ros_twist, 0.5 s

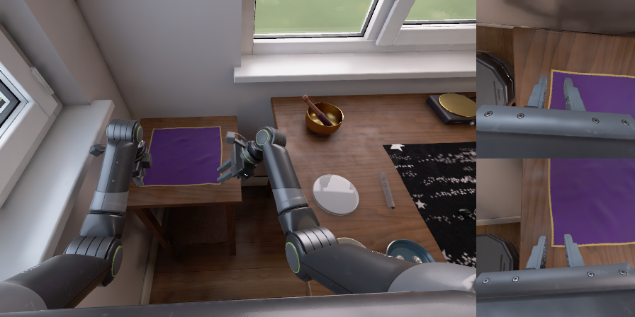R 545 32 747, 0 67 -74, 100 0 0, 26. L 546 290 740, 0 14 -99, 100 0 0, 26. Camera 130 -2 1375, 60 -3 -80, -4 -100 0

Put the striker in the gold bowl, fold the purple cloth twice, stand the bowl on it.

right_twist: {linear: {x: -0.001, y: 0.007, z: -0.009}, angular: {x: 0.00, y: 0.00, z: 0.00}}
right_gripper: {position: 0.026}
left_twist: {linear: {x: 0.001, y: -0.001, z: -0.001}, angular: {x: 0.00, y: 0.00, z: 0.00}}
left_gripper: {position: 0.026}
